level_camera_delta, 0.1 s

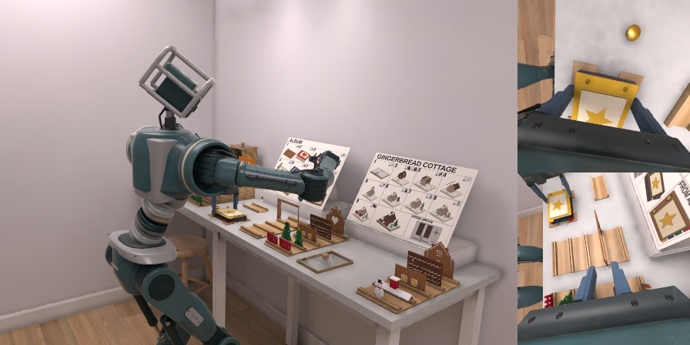R 192 424 1629, -35 80 49, 82 0 58, 28. L -138 544 1839, 0 100 0, 82 1 57, 99. Base. Camera 574, 1 20 98, 100 -3 0

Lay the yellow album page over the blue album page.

R500500500 L500500500500501500511 B500500500
